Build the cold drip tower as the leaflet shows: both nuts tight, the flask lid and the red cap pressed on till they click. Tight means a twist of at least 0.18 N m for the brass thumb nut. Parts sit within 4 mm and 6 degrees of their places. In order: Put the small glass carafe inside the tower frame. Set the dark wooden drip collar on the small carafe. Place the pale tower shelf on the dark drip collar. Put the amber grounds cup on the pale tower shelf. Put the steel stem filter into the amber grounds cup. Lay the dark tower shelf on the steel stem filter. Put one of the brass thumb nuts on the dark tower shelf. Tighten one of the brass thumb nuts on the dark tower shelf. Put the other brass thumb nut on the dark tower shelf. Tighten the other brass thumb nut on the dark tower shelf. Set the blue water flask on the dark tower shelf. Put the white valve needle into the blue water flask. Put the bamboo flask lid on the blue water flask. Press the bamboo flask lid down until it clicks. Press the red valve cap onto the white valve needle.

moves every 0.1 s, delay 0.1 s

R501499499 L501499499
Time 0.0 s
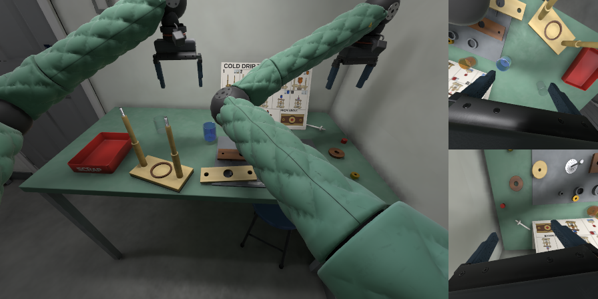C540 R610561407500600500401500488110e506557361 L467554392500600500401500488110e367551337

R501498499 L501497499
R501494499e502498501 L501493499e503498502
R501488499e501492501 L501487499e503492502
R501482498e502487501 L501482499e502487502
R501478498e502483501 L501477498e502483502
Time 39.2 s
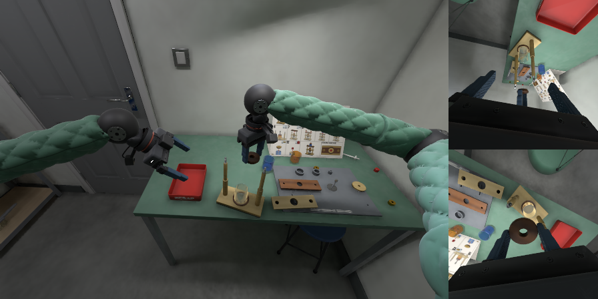C540 R525610364501600499418500442056e647579341 L472601350564575517491485599109e324578288

R490525497
R497524498
R499519498
R499514499
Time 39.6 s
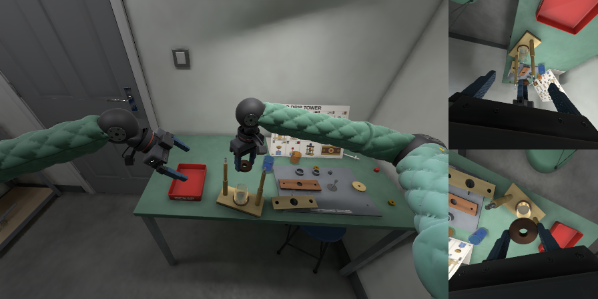C540 R520618364500600499418500443056e642585343 L472601350564575517491485599109e324578288

R500509499
R500504499
hold
hold
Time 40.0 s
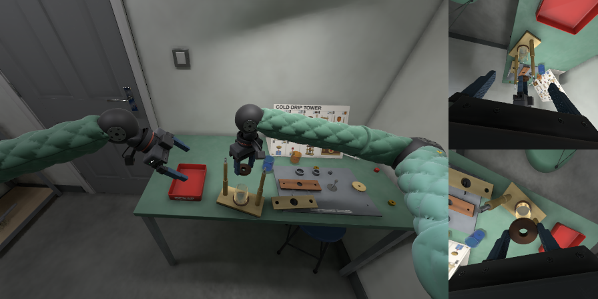C540 R520623364500600499418500443056e642587342 L472601350564575517491485599109e324578288

hold
hold
hold
R502499499
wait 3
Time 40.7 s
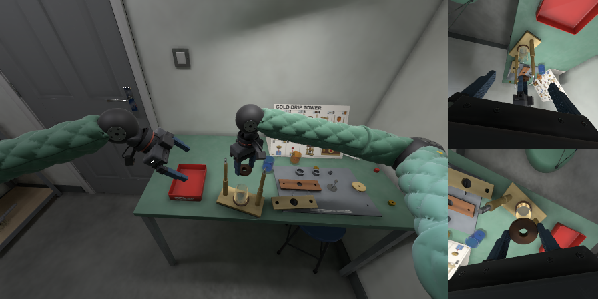C540 R520623364500600499418500443056e643587342 L472601350564575517491485599109e324578288

R500503499
R500509499
R501517499
R501522499
R500525499501500500500
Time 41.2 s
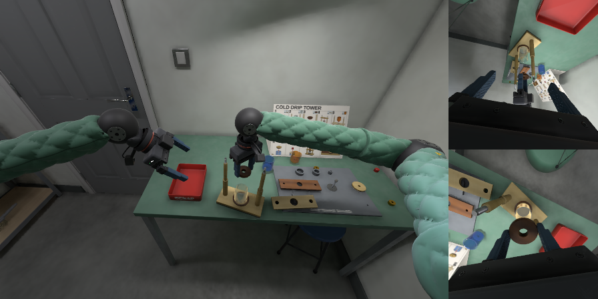C540 R520627364500600499418500443056e643589341 L472601350564575517491485599109e324578288

R500526498
R501527498
R501525499
R501522499e499507498
